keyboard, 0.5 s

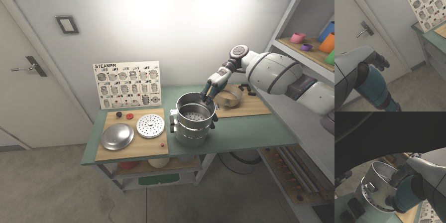R 207 461 508, -29 93 -22, -76 -37 -54, 0, tips 20 47 152, 33 66 154, 7 67 155. L -713 420 217, 0 100 0, 14 0 -99, 119, tips 21 14 152, 30 -130 154, 6 -130 154. Base. Head -8 47. Camera 683, 0 73 68, 100 0 0

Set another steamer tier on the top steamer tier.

R> d2 f15 w1 k2 j2
